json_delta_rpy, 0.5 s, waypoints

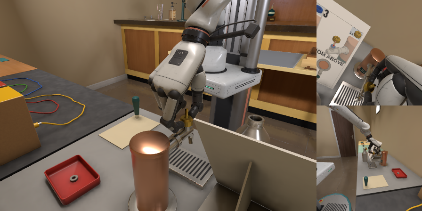R 582 345 151, -14 0 -99, 98 10 -14, 12, tips 24 43 154, 26 89 156, 9 64 89, -14 60 79, -31 59 72. Base. Camera 888 642 415, -54 -71 -45, -79 61 -2

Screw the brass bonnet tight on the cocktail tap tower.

{"arm": {"position": {"x": -1.7, "y": 2.1, "z": 0.2}, "rotation": {"roll": -0.8, "pitch": 0.1, "yaw": -48.3}, "grip": 0.00, "thumb": {"thumb_x": 3.2, "thumb_y": 20.7, "thumb_z": -8.8}, "index": {"index_x": 2.7, "index_y": -19.2, "index_z": -9.4}, "middle": {"middle_x": 0.0, "middle_y": 0.0, "middle_z": -0.1}, "ring": {"ring_x": -0.2, "ring_y": 0.4, "ring_z": -0.4}, "little": {"little_x": 0.6, "little_y": 0.0, "little_z": 0.0}}, "base": {"forward": -0.1, "left": 0.0, "turn_left": 0.0}}
